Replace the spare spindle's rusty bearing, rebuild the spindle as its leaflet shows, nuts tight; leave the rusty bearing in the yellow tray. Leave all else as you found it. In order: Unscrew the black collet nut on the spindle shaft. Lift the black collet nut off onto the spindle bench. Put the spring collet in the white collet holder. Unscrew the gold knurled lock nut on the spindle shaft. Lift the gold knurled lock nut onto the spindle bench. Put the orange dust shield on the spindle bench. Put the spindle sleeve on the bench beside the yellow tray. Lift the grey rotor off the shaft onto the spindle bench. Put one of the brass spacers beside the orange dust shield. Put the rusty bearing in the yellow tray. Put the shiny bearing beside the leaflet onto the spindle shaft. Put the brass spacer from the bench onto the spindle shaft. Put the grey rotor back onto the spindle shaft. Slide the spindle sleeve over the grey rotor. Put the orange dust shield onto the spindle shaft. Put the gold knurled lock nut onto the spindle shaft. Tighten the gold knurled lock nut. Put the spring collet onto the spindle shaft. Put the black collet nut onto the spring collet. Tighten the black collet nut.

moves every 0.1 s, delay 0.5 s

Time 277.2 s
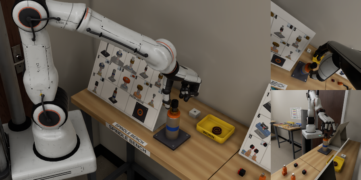C537 R540723532496600496574506567065t521523677i534610678m509610678r486557594l470555585e428616496

R500500500498500502500
hold
hold
R499499499
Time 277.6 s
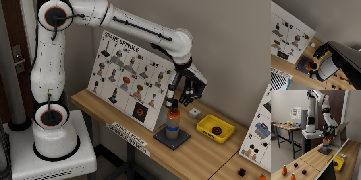C537 R541726533473593476569536562065t521523677i534610678m509610678r486557594l470555585e447618501

hold
R499499503
R499499508
R500499510
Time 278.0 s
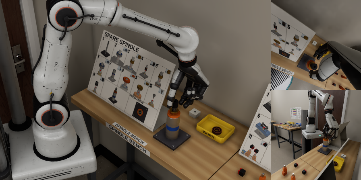C537 R542726533470591473568541561065t521523677i534610678m509610678r486557594l470555585e449618502

R502499509
R503499508
R504499507
R504499506t500506500
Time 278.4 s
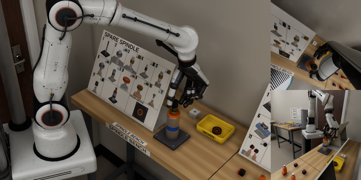C537 R541726534470591473568541561065t521523677i534610678m509610678r486557594l470555585e449618502

R504499505t499507500
R505499505t498509499
R506499504t497509499
R507500502t496510499
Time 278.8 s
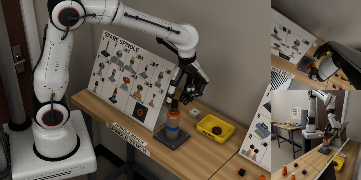C537 R542726538470591473568541561070t522519677i534610678m509610678r486557594l470555585e450619503

R507500501t494508499
R507500500
R507500498t492504499
R508500496t491503499
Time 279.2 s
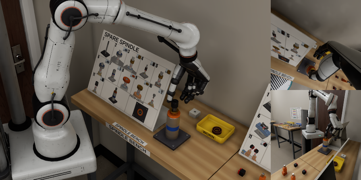C537 R543726540470591473568541560068t525520677i534610678m509610678r486557594l470555585e451619504

R508500495t490501500
R506501494t490497500
R504501493t495495500
R503500493t497493501
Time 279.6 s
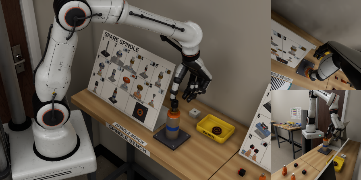C537 R546726542469591473569541560061t526527676i534610678m509610678r486557594l470555585e454620505

R502499492t498492501
R501500492t501491501
R499500492t502491501
R498501492t503490501
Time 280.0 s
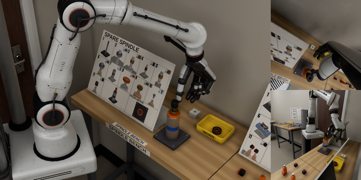C537 R550726541469591473568541560057t518531676i534610678m509610678r486557594l470555585e457621505

R497500492t504490501
R496500492t505491500
R494500492t506491500
R493500493t506492500
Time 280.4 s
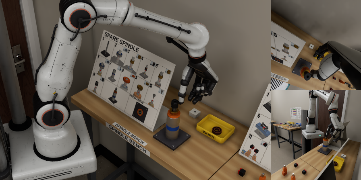C537 R551726538470591473568541561060t516528676i534610678m509610678r486557594l470555585e457621505

R492500495t506494501
R492500496t507496501
R491500497t507498501
R491500499t507501500
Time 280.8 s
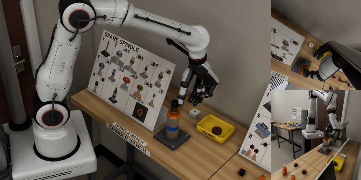C537 R551726535470591473568540561066t518522676i534610678m509610678r486557594l470555585e456621504

R491500500t506503500
R492499501t506504500
R492499502t505505500
R492500504t505506500
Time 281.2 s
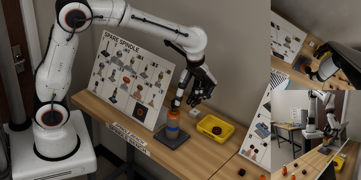C537 R549726533470592473568540561071t520517677i534610678m509610678r486557594l470555585e455620503

R493500505t504507500
R494499506t504508500
R495499506t503509500
R497500506t502510500
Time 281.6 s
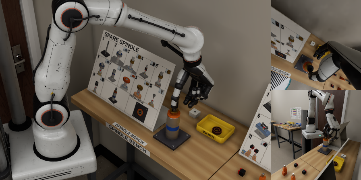C537 R546726533470592473568540561071t522517677i534610678m509610678r486557594l470555585e452619502

R499500507t501510499
R500500507t500511499
R501500507t499511499
R503500506t497510499
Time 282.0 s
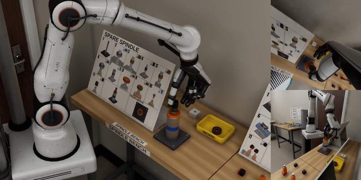C537 R543726535470591473568540561070t524519677i534610678m509610678r486557594l470555585e450619502

R504499505t496509499
R505499504t495507499
R506499503t494505499
R506500502t493503499
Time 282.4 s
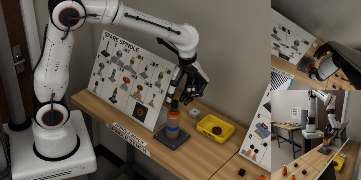C537 R542727538470591473568541561067t526522677i534610678m509610678r486557594l470555585e450619503

R506500501t493501499
R506500499t492499500
R507499498t492496500
R507499496t491495500
